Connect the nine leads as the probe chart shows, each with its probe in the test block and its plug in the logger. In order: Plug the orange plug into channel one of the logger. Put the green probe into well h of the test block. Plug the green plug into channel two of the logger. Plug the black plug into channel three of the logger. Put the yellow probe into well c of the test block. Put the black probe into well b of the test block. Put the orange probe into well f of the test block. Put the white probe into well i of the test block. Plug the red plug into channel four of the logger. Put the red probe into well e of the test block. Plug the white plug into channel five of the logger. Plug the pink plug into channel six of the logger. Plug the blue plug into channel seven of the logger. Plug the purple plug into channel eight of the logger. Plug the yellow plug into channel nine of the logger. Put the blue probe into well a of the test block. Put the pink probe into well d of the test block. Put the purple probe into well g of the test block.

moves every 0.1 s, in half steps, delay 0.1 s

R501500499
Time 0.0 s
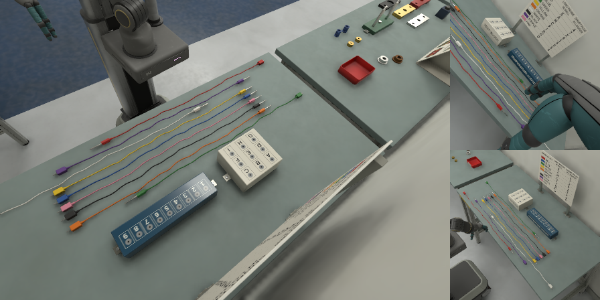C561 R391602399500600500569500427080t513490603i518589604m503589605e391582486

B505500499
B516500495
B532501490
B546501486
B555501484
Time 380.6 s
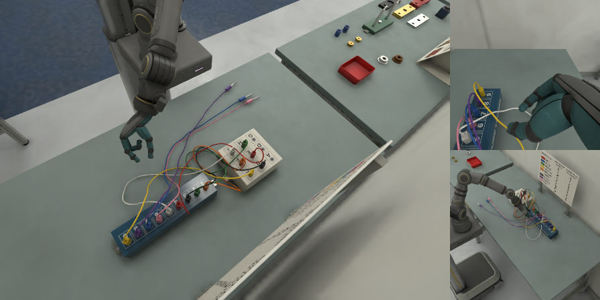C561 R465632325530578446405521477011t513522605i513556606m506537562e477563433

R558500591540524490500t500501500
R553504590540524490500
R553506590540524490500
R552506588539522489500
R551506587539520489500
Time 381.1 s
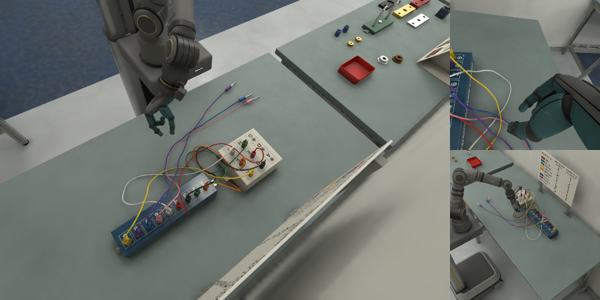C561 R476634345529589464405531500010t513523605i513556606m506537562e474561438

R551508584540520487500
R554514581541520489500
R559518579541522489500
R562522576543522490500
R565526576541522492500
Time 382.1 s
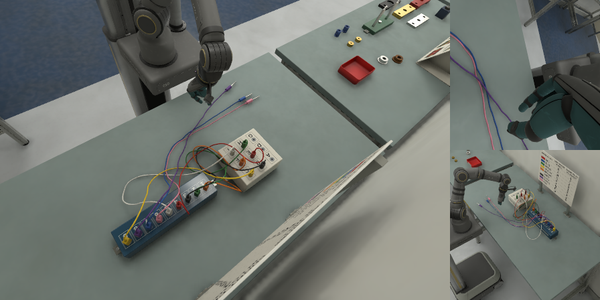C561 R502644381539592509417531546010t513523605i513556606m505537562e482565436

R577554571541520492500
R578558569541520492500
R578558572541522492500
R579556574540522493500
R578556575538524494500
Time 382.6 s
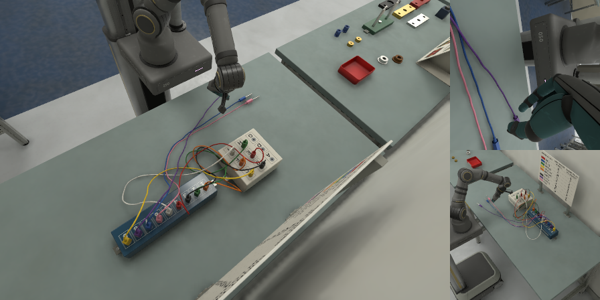C561 R518655397547583529426519564010t513523605i513556606m505537562e491573431

R578558572537524496500
R570564566538524497500
R559570554535522497500
R541572535526516498500e539558477
R523568516
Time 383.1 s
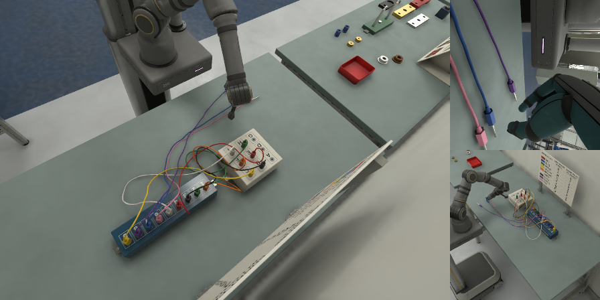C561 R533667412555572542437502578010t513523605i513556606m506537562e499583427

R510548505
hold
hold
hold
hold
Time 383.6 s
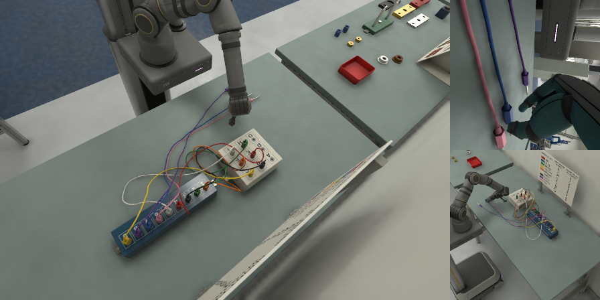C561 R535674413556570543439499580010t513523605i513556606m506537562e501587426

hold
hold
hold
R497500497
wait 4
R498504504
R498508510
R498518510
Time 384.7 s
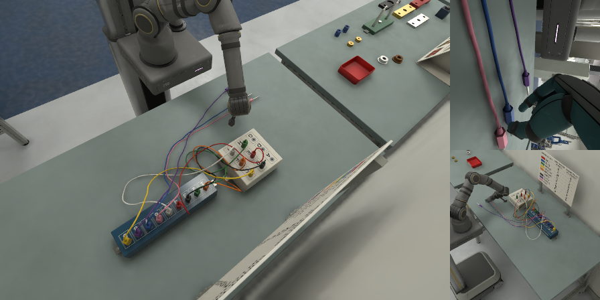C561 R535675413556570543439499580010t513523605i513556606m505537562e501587426

R498524507
R499522501
hold
hold
hold
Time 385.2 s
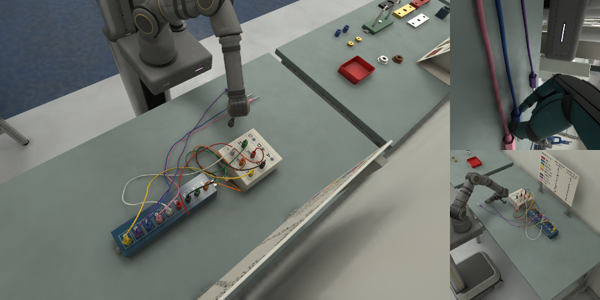C561 R535678415556570543439499580010t512524605i513556606m505537562e502589425

Rt500502500i500497500
Rt501505499i501495499
R500498500t501511497i501490497m500500498
Rt501511497i501491497m500500497
Rt501507498i501494498
Rm500500497
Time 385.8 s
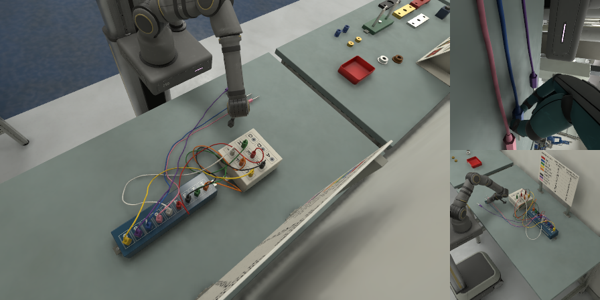C561 R535678415556571543439499580003t512528604i513551605m506537560e502589425

hold
Rm500500497
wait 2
R499492499m500500498
R497484500
R494470497
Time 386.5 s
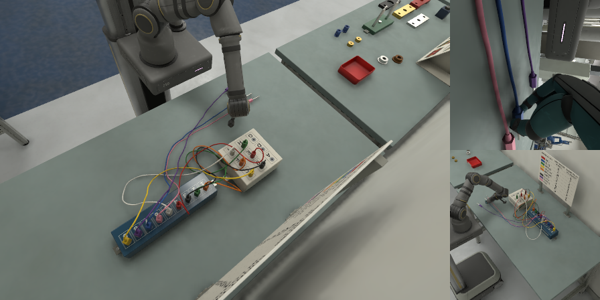C561 R535677415556570543439499580003t513528604i513551605m506537555e502588426

R492458494
R488450490t500505499m500501499
R483448488
R486462491
hold
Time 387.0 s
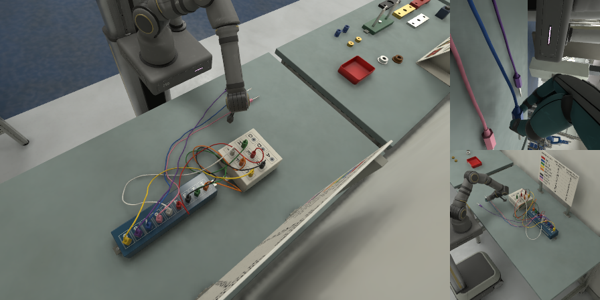C561 R533669413556571543440500580004t512528604i513551604m506538554e499582427

hold
hold
hold
R495488494496496504500
R490476490490490510500
R484458482481484515500
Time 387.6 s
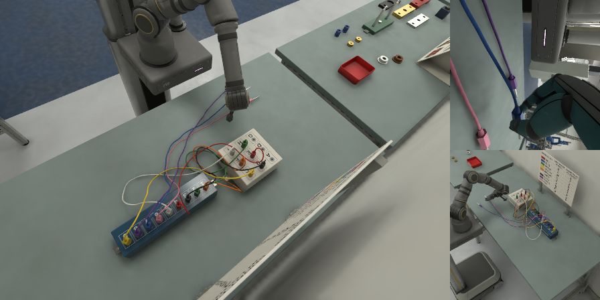C561 R532667412554572543438500579004t512528604i513551604m506538554e498581427

R480446475475478520500
R474438469472474523500
R473434465472472526500t501507498
R472434461472472526500t501509497i501493498m500500499e492484529
R470434459471472527500t501511497i501491498
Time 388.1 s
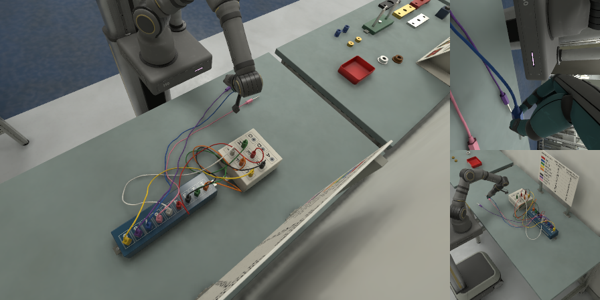C561 R526655406535587536425503566003t513528604i513551604m506538554e495576433

R470432459469472526500t501511496i501490497
R470430459469472526500t501512496i502488496
R470430456469472523500t501513495i502486495
R466432455469472523500
R469434455468470519500t501508497
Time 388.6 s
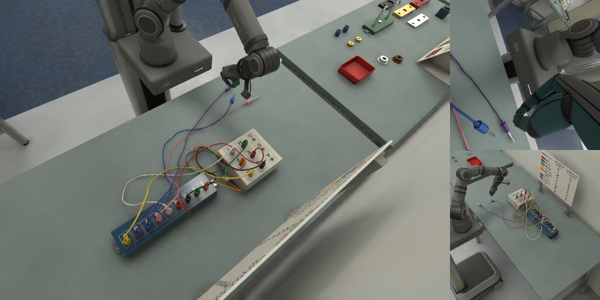C561 R520642397514597520413502550000t513536602i514544603m506538553e493573438

R469434455467470514500t500494503i499506503m499499510
R472432452466470510500t500497503i499503503
R471432448464470509500t500499502i500501502
R469432444464468509500t500503500i501496500m500500502
R467432441463468510500
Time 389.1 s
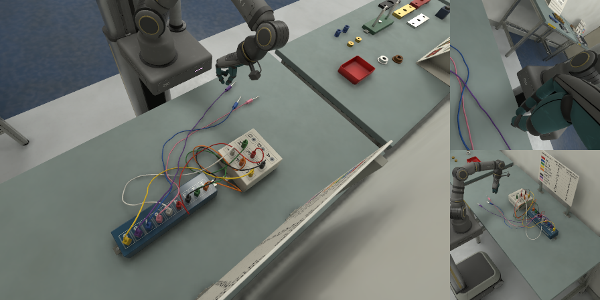C561 R513628387504600498405504530000t513534604i514546606m505537562e488568442

R467434441463468510500t500508497i501491497m500500498
R465434439464470509500t501514495i502486494m500500497
R468438437464470509500t502515494i503485493
R468440434464470509500m500500497
R472450441470474509500
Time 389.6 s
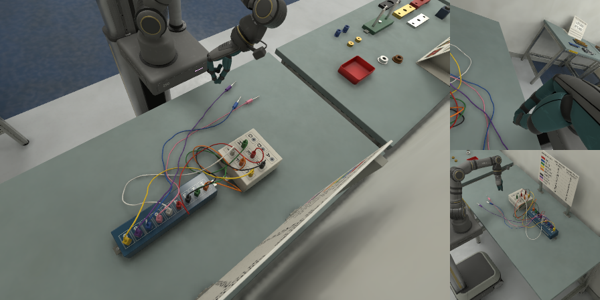C561 R507615374501596474400503508000t512536604i514543605m505537559e481563445

R478460453476478506500m500500497
R486476470
Rm500500497
R497496494
R500498497499500501500m500500498
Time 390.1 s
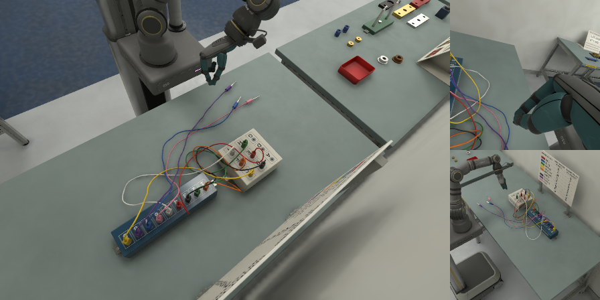C561 R504609367501593464400500498000t512536604i514543605m505537555e478562446

Rm500501498
hold
R501506504503502500500t502511495i502489495m500501498
R507516516509506497500t503513494i503487494
R516530532517512495500t502512495i502488495m501500500
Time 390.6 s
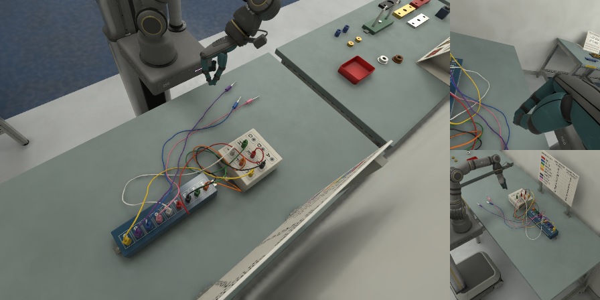C561 R504610368501593464400500499000t512536603i514543605m505538553e478562446

R527546546527520494500t502505498i501495498m500500503
R532556558533524494500t501496501i500503500m500497506
R533562565537528493500t501493501i499506500m500499508
R532564566537528493500t500493501i499506501
R529568563539528491500m500501504
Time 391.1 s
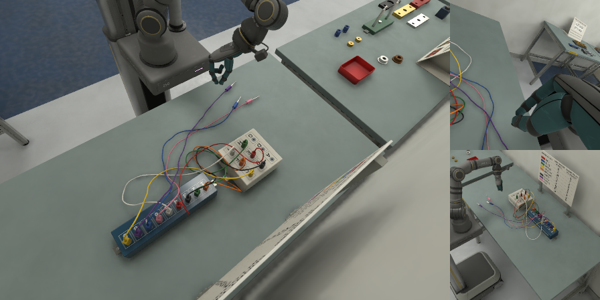C561 R510621380501599485401503515000t512530604i513548605m505537560e485566444

R529568558539528491500t500496500i499504500
R529568555539528491500
R529566552539528491500t501497500i500503500
R528568548539528491500
R530568544537526490500i500502500
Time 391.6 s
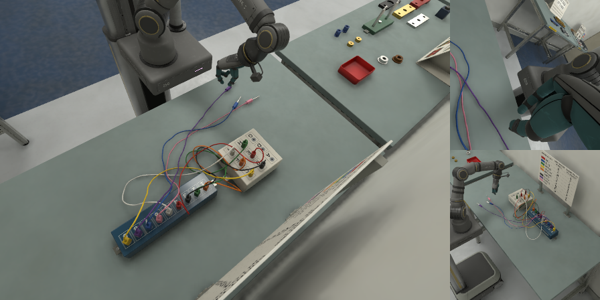C561 R516635393505599511406501535006t513526604i513552606m505537562e491571440

R530566541537524484500t500499500
R528564539537522482500
R527562538538520479500
R524562535536518477500
R524560532538518476500
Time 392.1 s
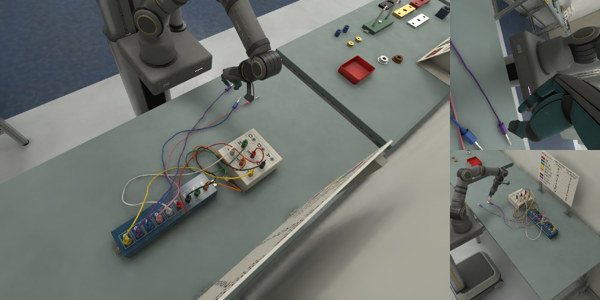C561 R523649402520592534413501549007t513525604i513553605m505537562e496576435

R524562529538518476500t500499500i500501500
R526564528538518476500
R525572526536518477500
R525578524532516478500
R521580519525514482500e525554468
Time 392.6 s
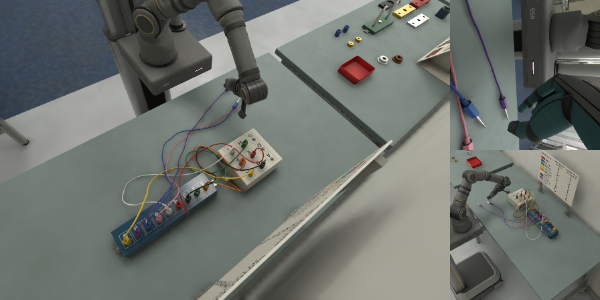C561 R529662408539576552420500560009t513524604i513554605m505537562e499583427

R516576515
R508560509
R504536504503502497500
hold
hold
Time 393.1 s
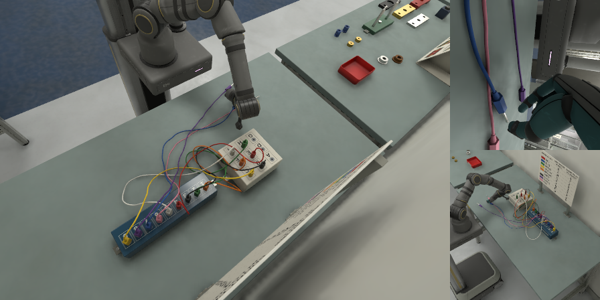C561 R531673411544570556422499563009t513524604i513554605m505537562e502591424

hold
R496508504
R495518510
R495532510
R498540507
R499534501
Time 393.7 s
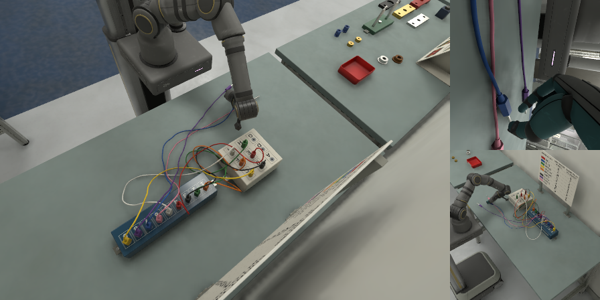C561 R531676412545570556422499563009t513524604i513554605m505537562e503592424

hold
Rt501500500
hold
hold
Rt501504500i500496500
Ri501497499
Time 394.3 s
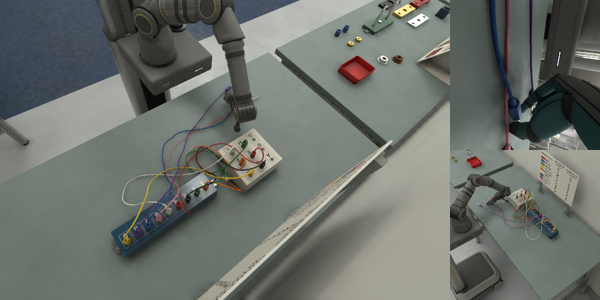C561 R531679412545570556422499563008t511525604i513554605m505537562e504594423

Rt502507498i501493498m500500497
Rt502507498i501493498
hold
Rm500500497
R501508499497500500500t501501500
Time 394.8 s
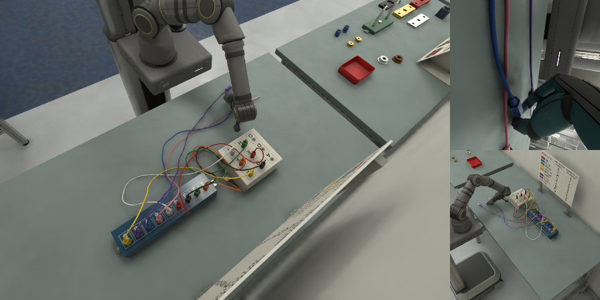C561 R531679412544570556422499563000t513532603i513553605m506537559e504594423

Rm500500497
hold
Rm500500498
Rm500500498
hold
Rt501502499i501492498
Rt501504499i502490498m500500499
R500506497m500500498
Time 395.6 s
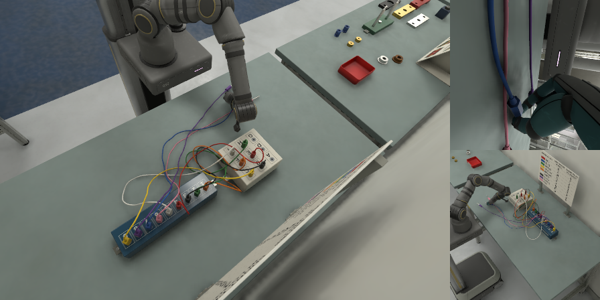C561 R531679413544570556422499563000t513533602i513552605m506537555e504593423

Rt501503499i502490497
R503506497t501503499i502490497
Rt500503499i502490497
Rm500501500
hold
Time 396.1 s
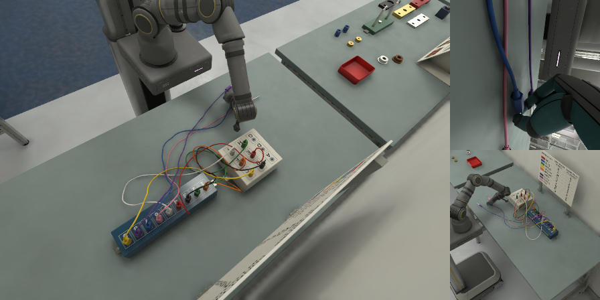C561 R530679413544570556422499563000t513536602i513551605m506537553e504593423

hold
R503504503
R504502507
R507502516
R509502522t500504499
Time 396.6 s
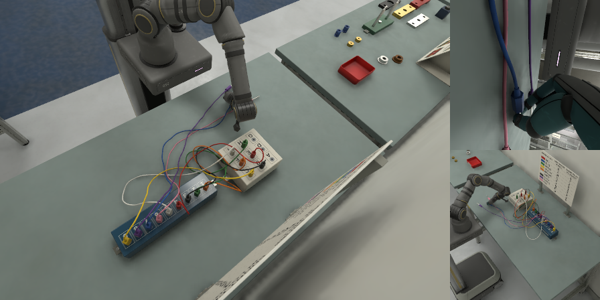C561 R531679413544570556422499563000t513535602i514549604m506538553e504593424

R508502526
R506502524t501504499i501496499
R505502517t500502499i500499500
Rt500500499i500501500
Rt500499500i500502500
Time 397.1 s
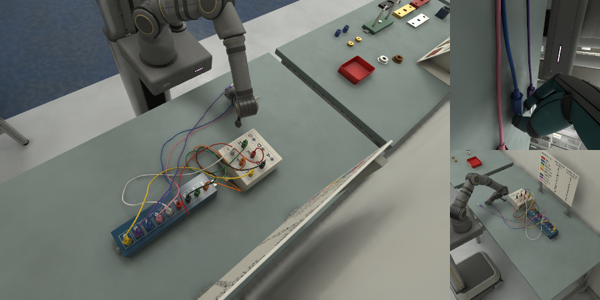C561 R532678417544570556422500563000t513533603i514547604m506538553e504591426

Rt500499500i500503500
Rt500498500i500504500
Rt500498500i500505501
Rt500498500
Rt500498500i499505501
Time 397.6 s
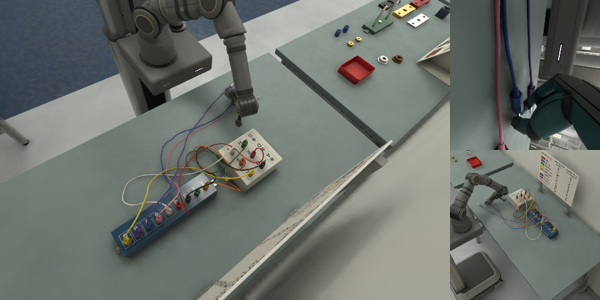C561 R532679418544570556422500563000t513531603i514549603m506538553e504591426

Rt500499500
Ri499505502
Ri500504501
hold
Ri500503501
hold
R499496499
R500490500
R496482496500498500500
